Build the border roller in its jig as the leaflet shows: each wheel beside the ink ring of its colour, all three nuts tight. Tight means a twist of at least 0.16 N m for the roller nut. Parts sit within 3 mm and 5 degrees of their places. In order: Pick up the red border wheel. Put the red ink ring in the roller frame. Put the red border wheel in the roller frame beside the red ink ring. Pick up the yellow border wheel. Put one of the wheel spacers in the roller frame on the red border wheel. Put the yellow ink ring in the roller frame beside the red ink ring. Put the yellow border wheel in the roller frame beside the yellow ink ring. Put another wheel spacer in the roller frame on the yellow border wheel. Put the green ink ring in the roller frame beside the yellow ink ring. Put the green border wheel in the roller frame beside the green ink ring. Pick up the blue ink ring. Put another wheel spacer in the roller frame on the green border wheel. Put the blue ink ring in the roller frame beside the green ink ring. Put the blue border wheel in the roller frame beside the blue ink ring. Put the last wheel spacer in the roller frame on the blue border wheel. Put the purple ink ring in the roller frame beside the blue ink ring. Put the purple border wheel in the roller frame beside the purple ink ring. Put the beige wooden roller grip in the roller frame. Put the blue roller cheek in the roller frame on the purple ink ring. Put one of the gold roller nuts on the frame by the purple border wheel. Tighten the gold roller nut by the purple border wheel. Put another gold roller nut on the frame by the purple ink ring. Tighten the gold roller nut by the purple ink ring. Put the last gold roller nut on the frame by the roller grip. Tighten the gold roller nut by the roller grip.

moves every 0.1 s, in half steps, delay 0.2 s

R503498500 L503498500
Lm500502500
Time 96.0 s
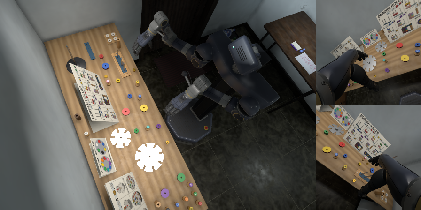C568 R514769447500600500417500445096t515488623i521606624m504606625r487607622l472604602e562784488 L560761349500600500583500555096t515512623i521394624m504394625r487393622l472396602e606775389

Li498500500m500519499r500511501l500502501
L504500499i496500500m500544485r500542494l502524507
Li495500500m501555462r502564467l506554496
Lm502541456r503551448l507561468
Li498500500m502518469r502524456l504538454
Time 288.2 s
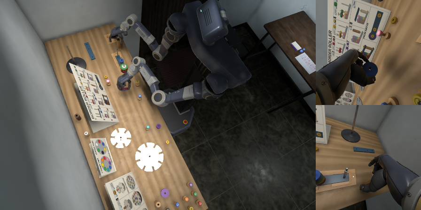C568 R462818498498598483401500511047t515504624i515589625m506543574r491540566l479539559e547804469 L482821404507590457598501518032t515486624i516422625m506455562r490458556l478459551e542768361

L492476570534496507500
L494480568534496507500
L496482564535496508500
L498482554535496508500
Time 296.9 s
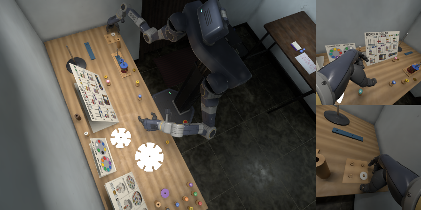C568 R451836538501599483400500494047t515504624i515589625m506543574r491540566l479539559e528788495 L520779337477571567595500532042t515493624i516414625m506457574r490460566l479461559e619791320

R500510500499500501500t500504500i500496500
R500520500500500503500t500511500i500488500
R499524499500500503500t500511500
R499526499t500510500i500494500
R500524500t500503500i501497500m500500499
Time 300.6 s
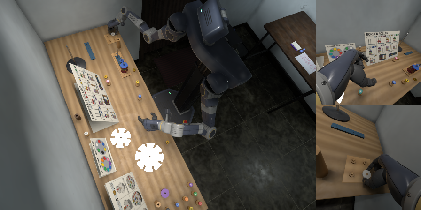C568 R450844537499598482400498494015t515526625i515567625m506545565r490542558l479540553e528788494 L520779337477571567595500532042t515493624i516414625m506457574r490460566l479461559e619791320

R503496500
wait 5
R501474499500498500500 L512504478499490499500e515498502
R502446493500494500500 L525508453496480498500
R506424480500482500500 L534516431496474498500
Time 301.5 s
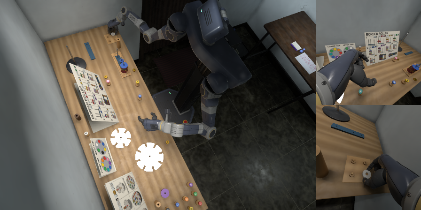C568 R450843537499598482400498494015t515526625i515567625m506545565r490542558l479540553e528788494 L520779337477571567595500533042t515493624i516414625m506457574r490460566l479461559e620791321

R513412464500470500500e501494510 L537528419494468497500
R525418450499466499500 L542532415493466495500
R538432438499464499500 L543534417493466495500
R547446427499462499500 L540536417493464495500e518514538
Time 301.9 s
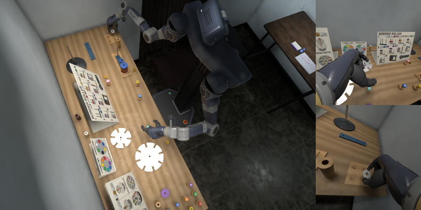C568 R452826532501599483403498478015t515526625i515567625m506545565r490542558l479540553e528788495 L527784321464574557585500553042t515493624i516414625m506457574r490460566l479461559e627794329

R551456420499462499500 L537536417495464494500e504516537
R556466413499464499500 L536534415495464494500e476524541
R557472409499464499500 L533534415495464494500e470522533
R550476407499462499500 L535534414495464491500e482512519
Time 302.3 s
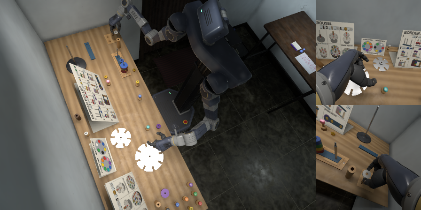C568 R462815516507599485412498452015t515526625i515567625m506545565r490542558l479540553e533793490 L535792301454578543567500574042t515493624i516414625m506457574r490460566l479461559e626799339

R542478404499462499500 L538532411495464491500e483506511
R532482399499462499500e514514476 L536530409496466493500e486504502
R527484396499462499500e519510494 L535532408496464493500e496498490
R520484395497462497500e517504506 L533532407496464493500e502494482
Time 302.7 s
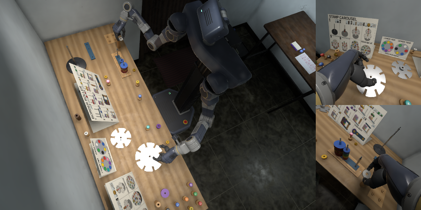C568 R472810498510599488427499432015t515526625i515567625m506545565r490542558l479540553e536797485 L541799283449581528547499588042t515493624i516414625m506457574r490460566l479461559e623800341

R517486395497462497500e507500505 L535532405496464493500e502490476
R514490394499462499500e499500499 L532530408497464494500e500488473
R511494397499462501500e496496504 L531530409497464494500e497488470
R509502407499464501500e494492514 L528536412499464493500e493488469
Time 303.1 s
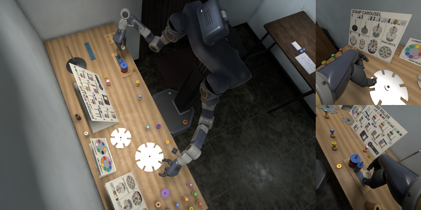C568 R476807475515599491449500414015t515526625i515567625m506545565r490542558l479540553e539798484 L549806262448585513522499598042t515493624i516414625m506457574r490460566l479461559e623799337

R507510422499468499500e489490518 L526542416498464491500e489488467
R506524451499478499500e498494515 L524548426498464491500e486490473
R505534479497488500500e509498510 L521558437499464493500e481492477
R503524494e510500505 L516568447500464494500e475492479
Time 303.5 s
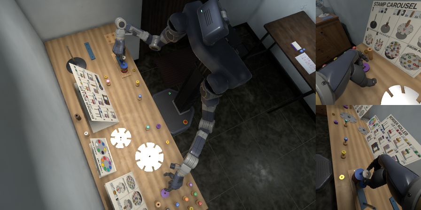C568 R479808453517599497477501403015t515526625i515567625m506545565r490542558l479540553e537796487 L556817239452588497491499600042t515493624i516414625m506457574r490460566l479461559e621796329

L513572455500466494500e471494480
L507562469500472494500e474494483
L504546483499480496500
L502522493499488499500
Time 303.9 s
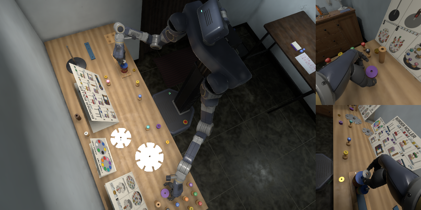C568 R479812451517598496480500402015t515526625i515567625m506545565r490542558l479540553e539796488 L560832227459590487466499594042t515493624i516414625m506457574r490460566l479461559e615794325

hold
hold
hold
hold
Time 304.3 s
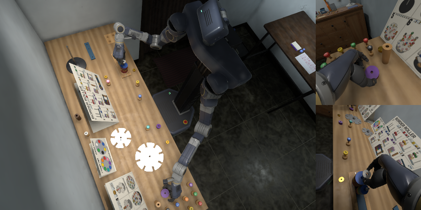C568 R479812451517598496480500402015t515526625i515567625m506545565r490542558l479540553e539796488 L560837225461591483460500591042t515493624i516414625m506457574r490460566l479461559e614794324

R500500503
L499498501
R500500503t499506498i502493498
hold
hold
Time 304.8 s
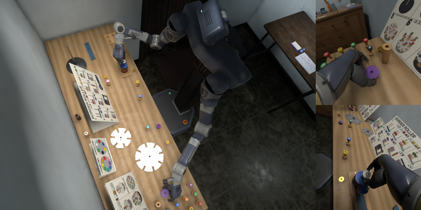C568 R479812451517598496480500402015t515526625i515567625m506545565r490542558l479540553e539796488 L560837225461591483460500591042t515493624i516414625m506457574r490460566l479461559e614794324

hold
R504502502 L501500501
R504504502t502507499i500494499
R504506502
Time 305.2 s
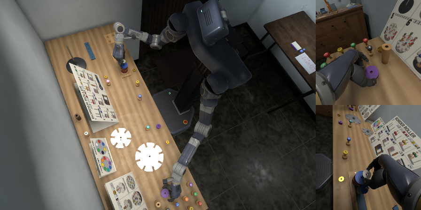C568 R479812451517598496480500402015t513526624i516566625m506545565r490542558l479540553e539796488 L560837225461591483460500591042t515493624i516414625m506457574r490460566l479461559e614794324

R504510502 L501498501
R501510501
R501510501
R501510501
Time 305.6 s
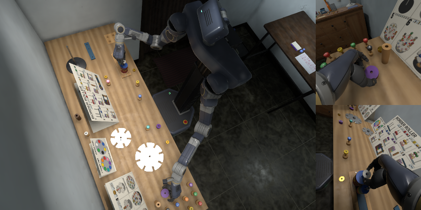C568 R479814451517598496480500402015t514526624i515567625m506545565r490542558l479540553e540797487 L560837225461591483460500591042t515493624i516414625m506457574r490460566l479461559e614794324

R501510501501500501500
R501508501
R504508502
R504508502
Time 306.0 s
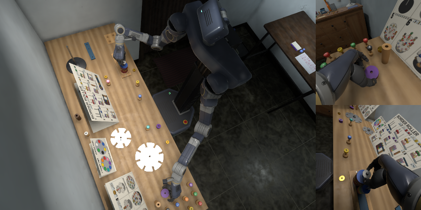C568 R479816451517599497480500402015t514526624i515567625m506545565r490542558l479540553e541798486 L560837225461591483460500591042t515493624i516414625m506457574r490460566l479461559e614794324

R501504499
R501502499
R504500502
hold
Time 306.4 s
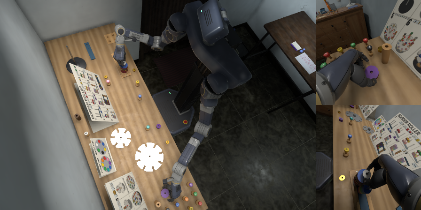C568 R479818451517599497480500402015t514526624i515567625m506545565r490542558l479540553e542798486 L560837225461591483460500591042t515493624i516414625m506457574r490460566l479461559e614794324

R501500504
R500502503
R499502501
R499502499
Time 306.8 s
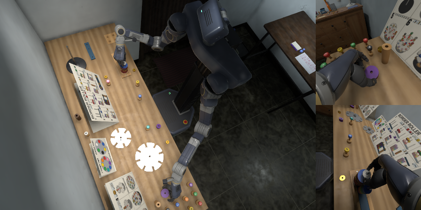C568 R480818451517599497480500402015t514526624i515567625m506545565r490542558l479540553e542798486 L560837225461591483460500591042t515493624i516414625m506457574r490460566l479461559e614794324

R499500499
R501500499
hold
R504502502
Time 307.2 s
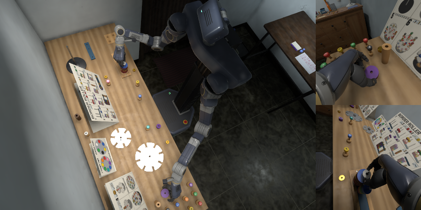C568 R479818451517599497480500402015t514526624i515567625m506545565r490542558l479540553e542798485 L560837225461591483460500591042t515493624i516414625m506457574r490460566l479461559e614794324

hold
R503500503
R501500504
R501502504
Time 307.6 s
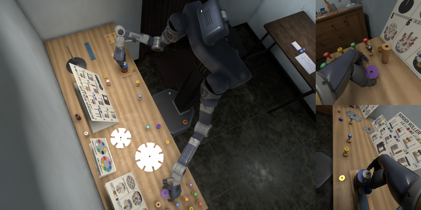C568 R479819451517599497480500402015t514526624i515567625m506545565r490542558l479540553e542798485 L560837225461591483460500591042t515493624i516414625m506457574r490460566l479461559e614794324

R500502503
hold
hold
R501500501
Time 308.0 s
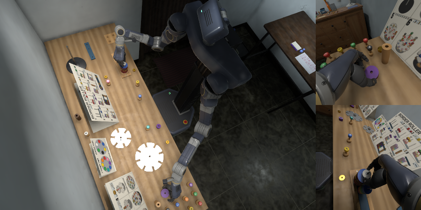C568 R479819451517599497480500402014t514527624i515567625m506545565r490542558l479540553e542798485 L560837225461591483460500591042t515493624i516414625m506457574r490460566l479461559e614794324

hold
hold
R501510501
R501518501
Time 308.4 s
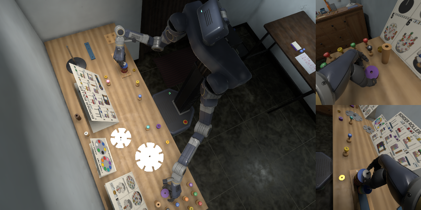C568 R479819451517599497480500402014t514527624i515567625m506545565r490542558l479540553e542798485 L560837225461591483460500591042t515493624i516414625m506457574r490460566l479461559e614794324

R501512501
hold
hold
Rt501504500i500495499
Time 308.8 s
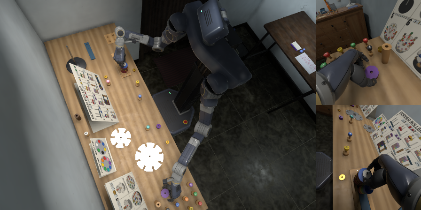C568 R479822451517599497480500402014t514527624i515567625m506545565r490542558l479540553e543799485 L560837225461591483460500591042t515493624i516414625m506457574r490460566l479461559e614794324

Rt500501500i500498500
Rt500499500i500501500
R503500503t500498500i501502500
Rt500497500i500503500
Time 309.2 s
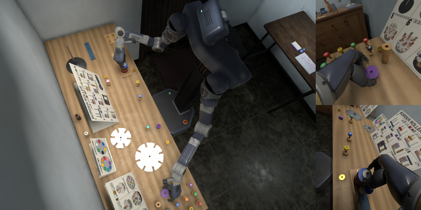C568 R479822451517599497480500402016t514526625i515568626m506545565r490542558l479540553e543799485 L560837225461591483460500591042t515493624i516414625m506457574r490460566l479461559e614794324

Rt500496500i500504500
Rt500495500i499505500m500499504r500499503l500499502
Ri500504500m500500506r500499505l501498503
Ri500502500m500499507r500500504l501498503
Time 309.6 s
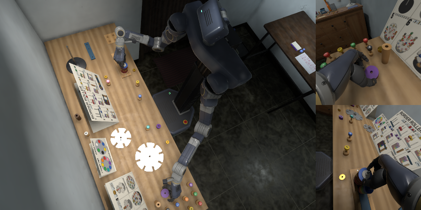C568 R479822451517599497480500402022t514522625i515572626m506544566r490541559l479540554e543799484 L560837225461591483460500591042t515493624i516414625m506457574r490460566l479461559e614794324

Rr500501503l501499503
Rm500500503r500500502l500500502
Rt501500500r500499503
Rm500500501r500500502l500500501
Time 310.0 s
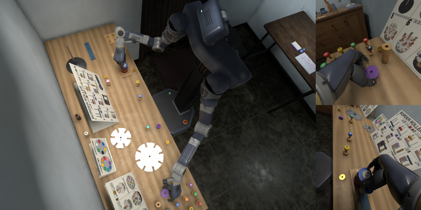C568 R479822451517599497480500402025t514520625i515575626m506544574r490541564l479538558e543799484 L560837225461591483460500591042t515493624i516414625m506457574r490460566l479461559e614794324

Rr500500502l500500501
Rr500500501
Rl500501501
Re495504486
Re492506477
R501486499
R501462499
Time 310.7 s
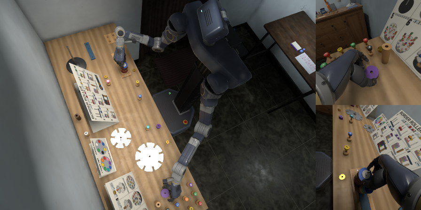C568 R479822451517599497480500402025t515520625i515575626m506543574r490541566l479539559e543800482 L560837225461591483460500591042t515493624i516414625m506457574r490460566l479461559e614794324

R505448493500502500500
R512448483500506497500e489490515
R523458463499514496500e504498507
R538474438499524496500e525516480
